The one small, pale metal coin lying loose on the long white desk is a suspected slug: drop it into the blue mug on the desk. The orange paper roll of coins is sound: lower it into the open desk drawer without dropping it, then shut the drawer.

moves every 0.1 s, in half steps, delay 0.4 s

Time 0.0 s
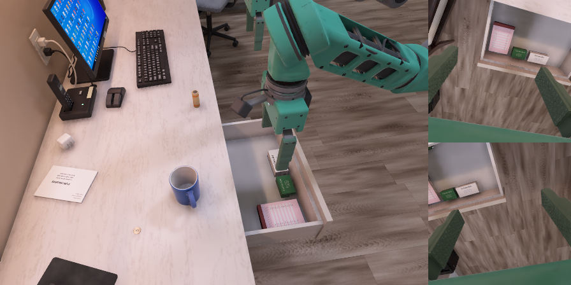C550 R524612449500600500488500599104e606585482 L525610341500600500488500599104e609582365

hold
B504501498
B513502494
B526503489
B539505483
B550506478
B559507474
B564507471
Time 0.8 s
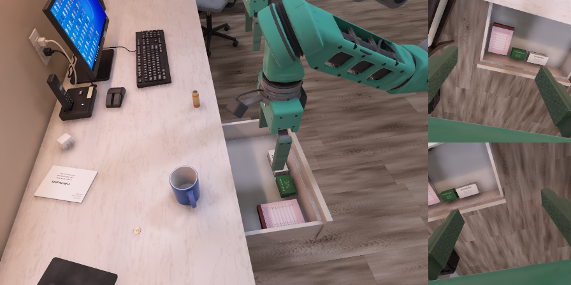C550 R522612450500600500489500599104e604585481 L522610342500600500489500599104e606582365

B567508470
B566508471
B562507473
B555506475
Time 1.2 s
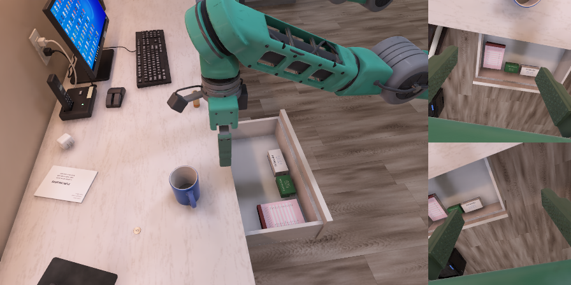C550 R502612453500600500495500600104e588585480 L494610345500600500495500600104e584582364

B546506479
B535505484
B521503490
hold
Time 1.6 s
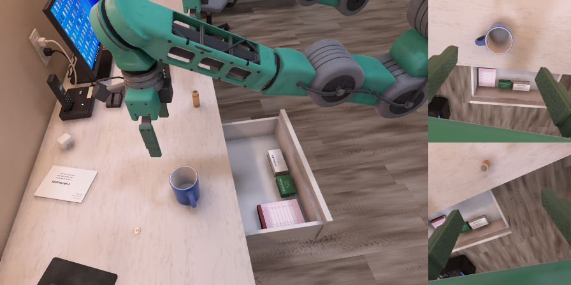C550 R480612458500600500502500600104e565585479 L464609351500600500503500600104e551582363

hold
hold
hold
hold
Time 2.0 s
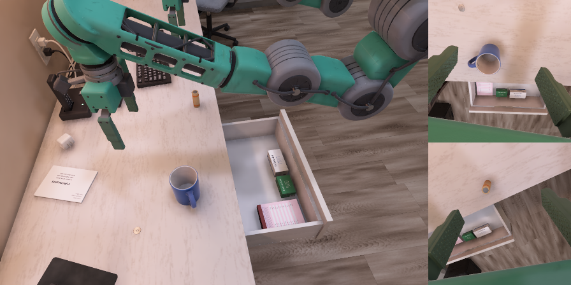C550 R465612463500600500507500600104e553585479 L444609357500600500508500600104e533582365

hold
hold
R500502500 L500502500
R500512500e500512500 L500512500e500512500
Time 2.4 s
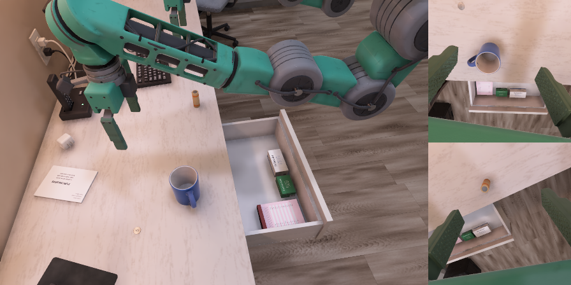C550 R467612463500600500507500600104e553585479 L446609357500600500507500600104e533582365

R500528500e500528500 L500528500e500528500
R500546500e500544500 L502546501e500544500
R500552500e500552500 L500552500e500552500
R500548500e500550500 L500548500e500550500
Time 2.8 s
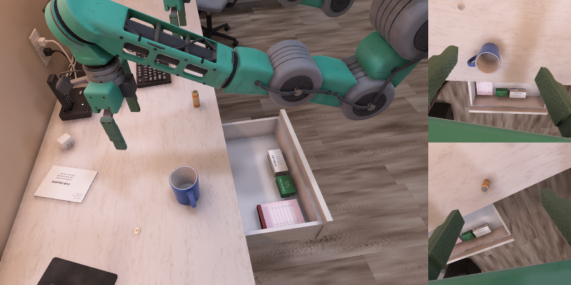C550 R466612463500600500507500600104e553585479 L446610357500600500508500600104e533582365

R500534500e500536500 L500534500e500536500
L500516500
hold
hold
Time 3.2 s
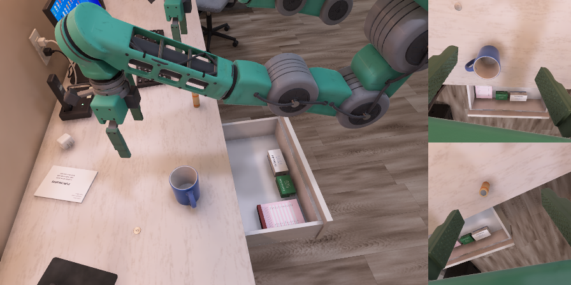C550 R466621463500600500507500600104e553592479 L446618357500600500508500600104e533589365

hold
hold
L497520486500500500460
L493542471500502500460e498522488
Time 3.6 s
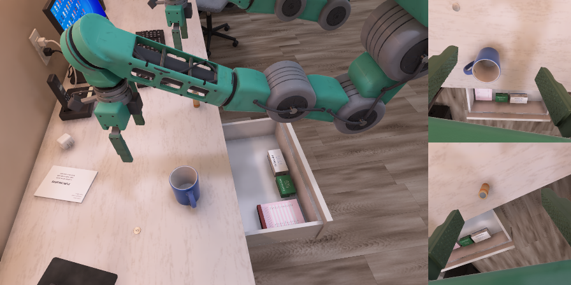C550 R466624463500600500507500600104e553596479 L446621357500600500508500600104e533594365

L489570454500502500460e499528482
L485584443500504500500e502530481
L483594438500504500460
L484596436499504502460
R500500500 L484594436499504502460
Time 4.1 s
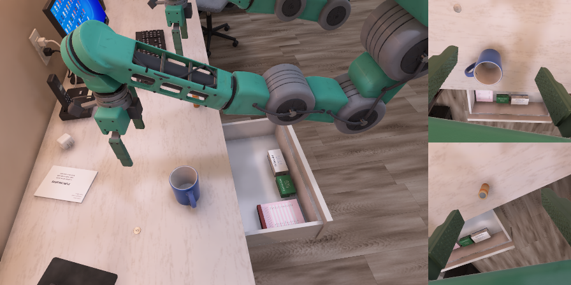C550 R466624463500600500507500600104e553596479 L445625355500600500508500600104e532596364

L485594435499504502460
L483594434499504502467
L484594436
L486596442499502502500
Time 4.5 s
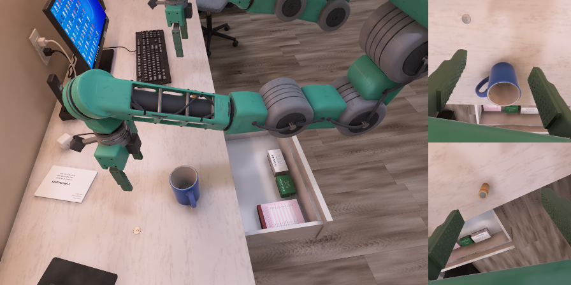C550 R466624463500600500507500600104e553597479 L442641344501600500510500599076e532602360

L488596453
L492582468499502502500
L496562485
L498534495
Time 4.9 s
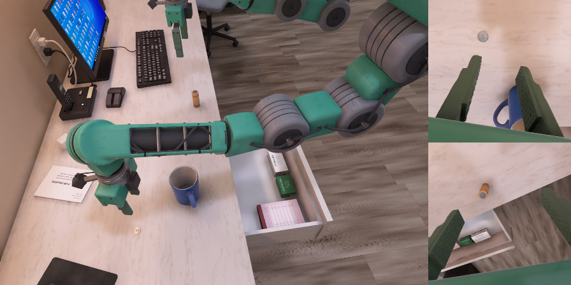C550 R466624463500600500507500600104e553597479 L439659332500600500513500599040e529609355

hold
hold
hold
hold
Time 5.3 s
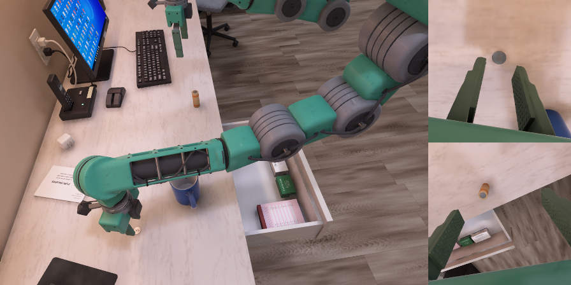C550 R466624463500600500507500600104e553597479 L437675325500600500514500599034e528613352

L500514500
L500526500
L500532500
L500524500
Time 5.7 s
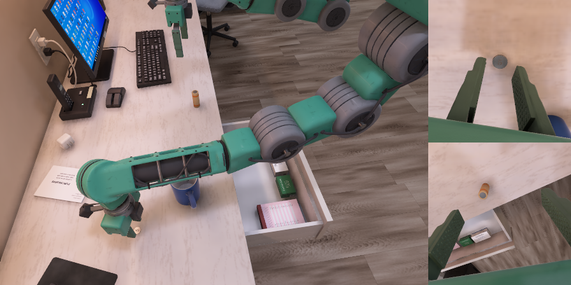C550 R466624463500600500507500600104e553597479 L437677325500600500514500599034e528614352

L500518500
L500514500
hold
hold
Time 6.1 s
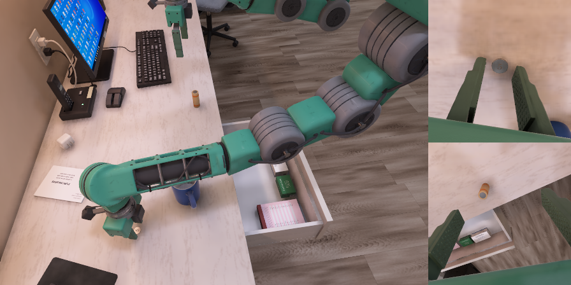C550 R466624463500600500507500600104e553597479 L437680325500600500514500599034e528615352

hold
L500508500500500500490
L500508500500500500490
L500510500500500500490
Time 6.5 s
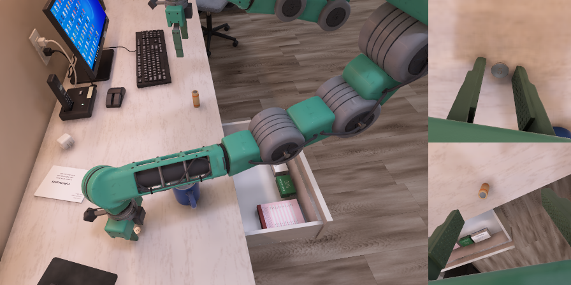C550 R467624463500600500507500600104e553597479 L437682325500600500514500599034e528615352

hold
L501506503500500500472
L501506503
hold
hold
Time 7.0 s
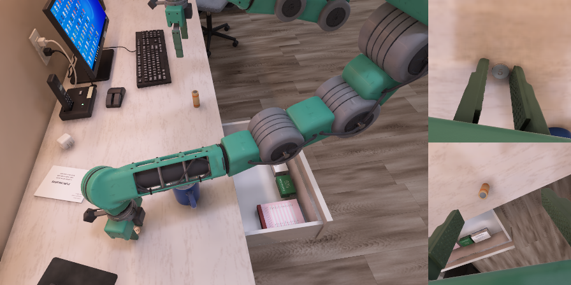C550 R466624463500600500507500600104e553597479 L437683325500600500514500599025e528615352

hold
L505478504
L509450508
L524418519
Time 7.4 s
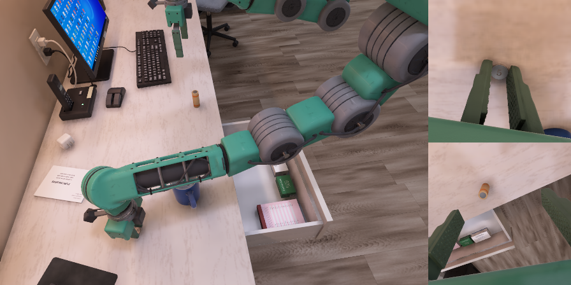C550 R466624463500600500507500600104e553597479 L437683325500600500514500599020e528615352

L540406533
L554404545
L563412556
L575432563
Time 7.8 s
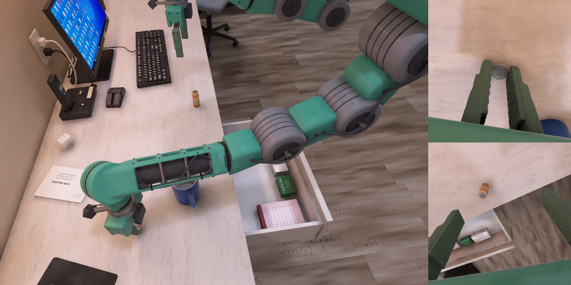C550 R467624463500600500507500600104e553597479 L438677326499600500514500599019e529615353

L584454569
L592482575
L590502574e584520532
L575512563e573518527
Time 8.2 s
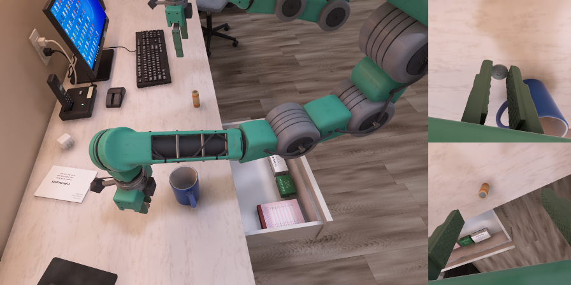C550 R466624463500600500507500600104e553597479 L448660334499600500514500599019e537616357

L554512545e553510519
L530508526e529506508
Le512502503
hold
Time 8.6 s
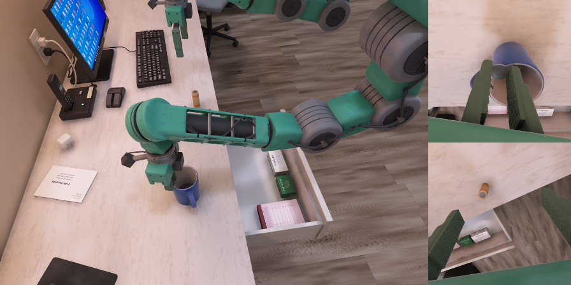C550 R467624463500600500507500600104e553596479 L465657348499600500514500599019e553620363

hold
hold
L500500500500500500514
L500500500500500500510
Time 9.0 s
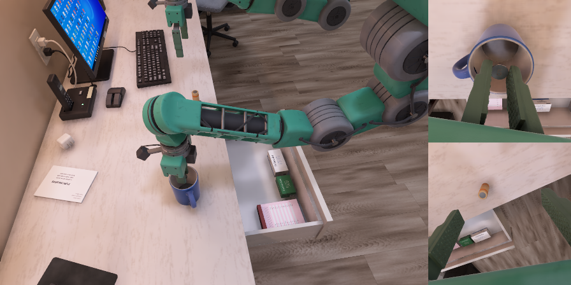C550 R466624463500600500507500600104e553597479 L471658352500600500514500599019e560622365

hold
hold
hold
hold
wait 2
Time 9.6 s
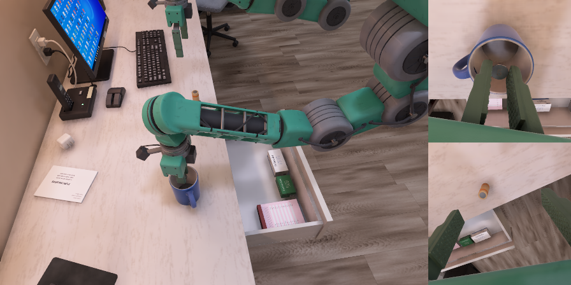C550 R466624463500600500507500600104e553597479 L471658352500600500514500599020e560622365

hold
hold
R503516493500490500481 L520490513499510502470
R508534486500480500500 L545482526497518501500
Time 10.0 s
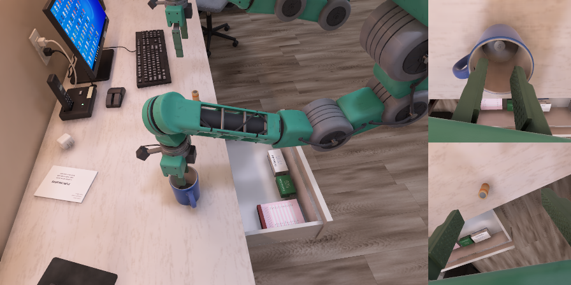C550 R466624463500600500507500600104e553597479 L471658352500600500514500599030e560622365

R514558478500468500500 L574488545497530501500
R517566475500462500500 L593506553496536500500
R516572472500458500500 L602520562497542503500
R516572472500458500500 L604524562497542503500
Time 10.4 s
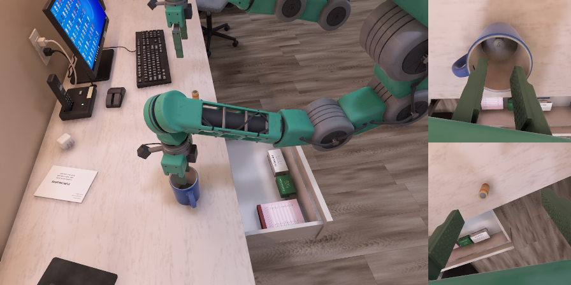C550 R466625463500600500504500600104e553597479 L472657353499600500517500599030e561622366

R516574472500458500500 L605528565497542501500
R515574470500456500500 L603530564496542500500
R515572471500456500500e523532497 L601532563495544502500
R515570471500458500500 L598530560497542503500
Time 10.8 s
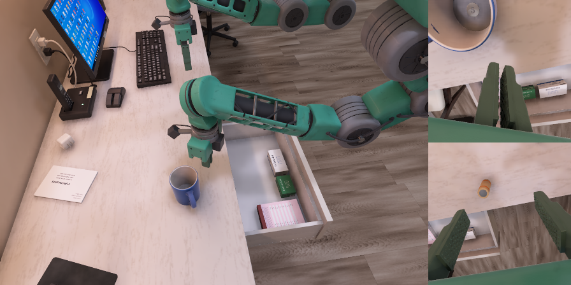C550 R469638458500600500479500598085e556605478 L489658363497600498540504592001e578624369

R513558475499466502500 L582526548497534501500
R508542482499476502500 L560518537498526499500
R502524490499486502500 L531510520
R499510497500494500500 Le502540494
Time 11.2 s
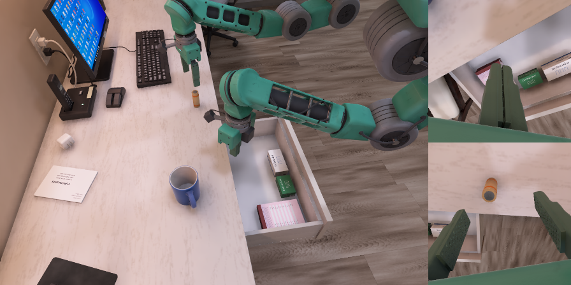C550 R472651452500600500452500588085e559613477 L509664375494600495563508577000e600625367

R500500500 Le493538501
Le492538503
Le493536501
Le493538501
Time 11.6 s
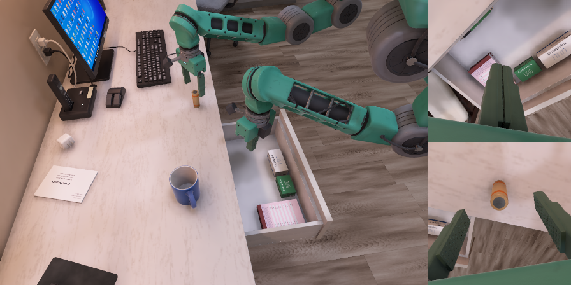C550 R474659449500600500440500580085e562616477 L519666381493600495574509567000e613625362

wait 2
R500520500500500500460
R500542500500500500460
R500566500500500500460
R500574500
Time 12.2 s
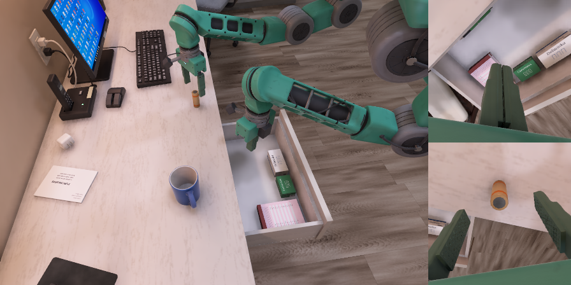C550 R474659449500600500440500580085e562616477 L519666381493600495574508567000e613625362

R500568500500500500460
R500552500500500500460
R498528499499500502460
R498510499499500502460
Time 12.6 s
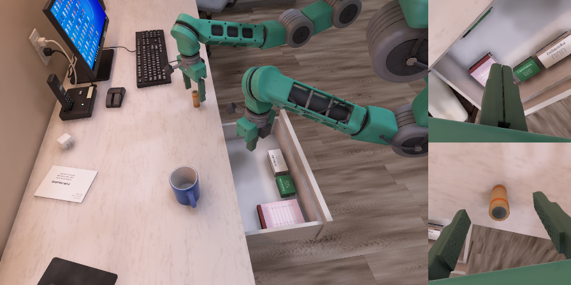C550 R474667449500600500440500580080e562619477 L519666381493600495574508567000e613625362

R500502500500500500460
R500500500500500500460
hold
hold
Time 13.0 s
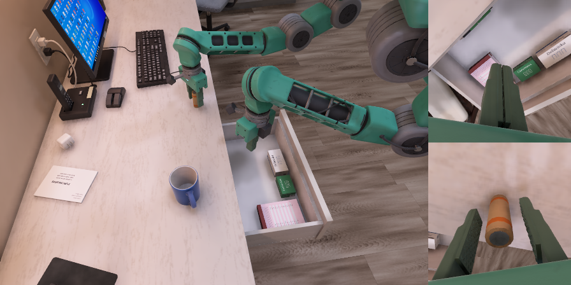C550 R474676449500600500440500580049e563623477 L519666381493600495574508567000e613625362

hold
hold
hold
R503470499 L520506513499510502500
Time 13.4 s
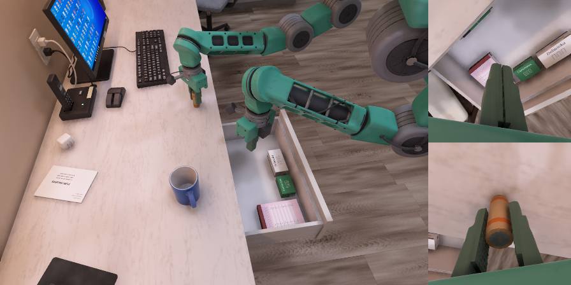C550 R474676449500600500440500580024e563624477 L519666381493600495574508567000e613625362

R512444492 L543514527499520502500
R538428473 L571522544497530503500
R569440451 L584526552497536503500
R591464435e555492500 L594528556497540503500
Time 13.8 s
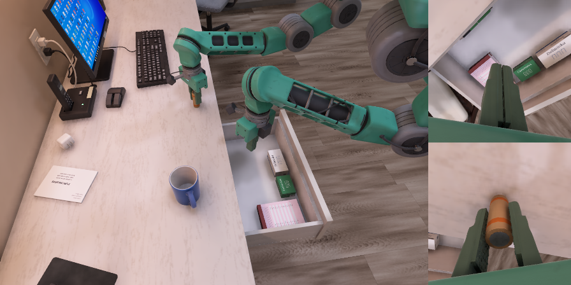C550 R474676449500600500440500580024e563624477 L519667381493600495574508567000e613625362

R602482424 L595528558497540501500
R607498424 L593528558497540503500
R605500423 L592528559497540503500
R602508424 L594530560497540503500
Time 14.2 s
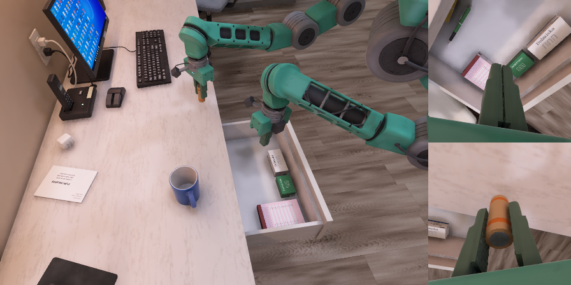C550 R480666445499600500440500580024e567622477 L530670388490599495584511554000e620626352

R602522426 L594534560497540501500
R586554437 L590546559497540501500
R568584453 L585558556497538501500
R540610474e520534513 L569578547497532501500
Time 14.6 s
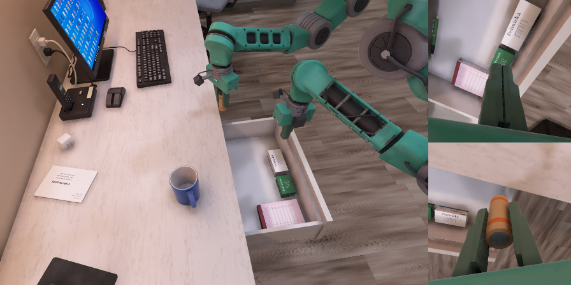C550 R499663431499600500440499580024e578623478 L548675398487599495594514530000e617623330

R519622486 L554594536498528499500
R506628496 L534608523498520499500
R501630498 L519610512499514497500
R498628499 L507594505501508498500
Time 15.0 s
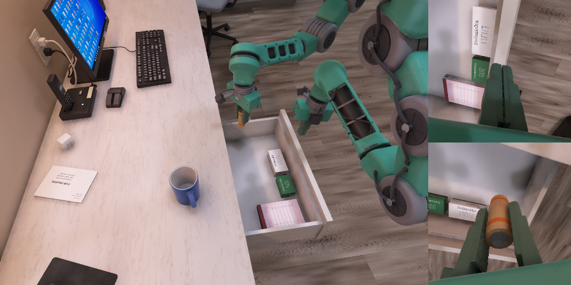C550 R515672418500600500440499580024e585628480 L565683408484599496599517504000e594625318

R499624502 L501570503
R500604500 L500538500502502501500
R500580500 L500516500500502500500
R498550499
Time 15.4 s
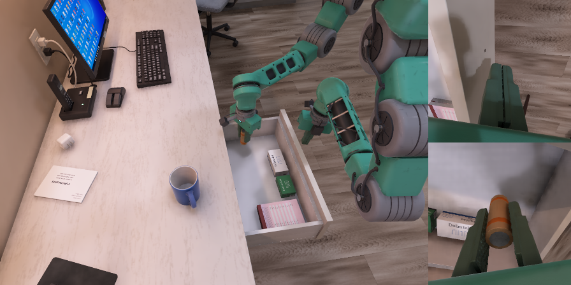C550 R518699417500600500440500580024e587634481 L573704414483598497598517488000e584631321

R498530499
R497514501
hold
hold
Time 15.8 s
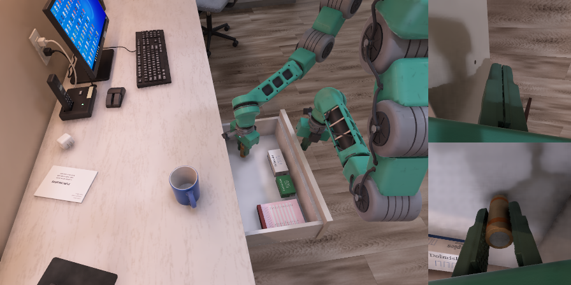C550 R518717417500600500440500580024e586639480 L573711414482598497598517487000e583633322

R498498499
hold
hold
hold
hold
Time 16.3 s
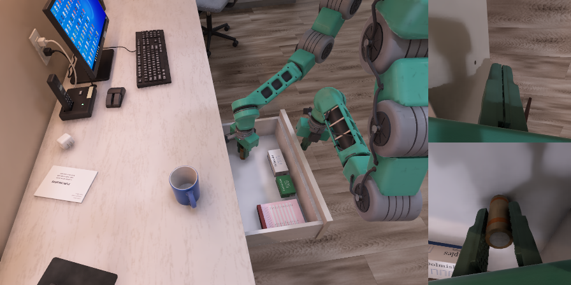C550 R518719417500600500440500580024e586639480 L573711414483598498598517487000e584633322

R500500500500500500518
hold
hold
hold
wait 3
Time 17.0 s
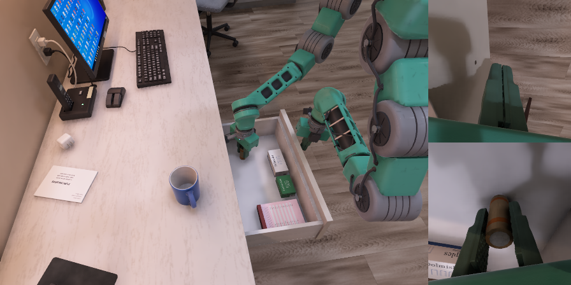C550 R517719417500600500440500580027e586639480 L573711414483598498598517487000e584633322

hold
R502480501
R502456501 L498500499
R500424500 L486500498
R499408502 L471502496499500502500
R500394500 L459502493499500506500
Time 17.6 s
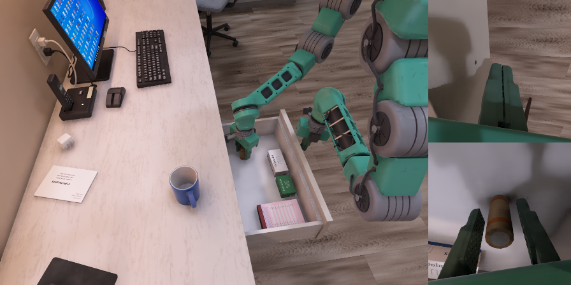C550 R517719417500600500440500580042e586639480 L573711414483598498598517487000e584633322

R501392503 L451504492500500511500
R500390509 L433506488498500521500
R498392514 L408510486495500533500
R496394524 L388512482493500541500
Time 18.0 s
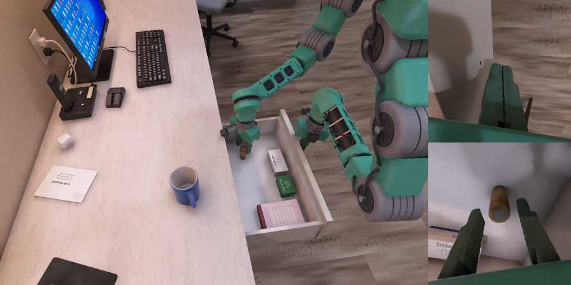C550 R518707417499600500440500580042e587637481 L571711413483598497598517487000e586633322

R497402532e506464507 L383512482493500541500e515508506
R502422531 L385512483493500541500e527516518
R502444525 L389510485495500541500e525518524
R500470515 L387510484495500541500e526518526
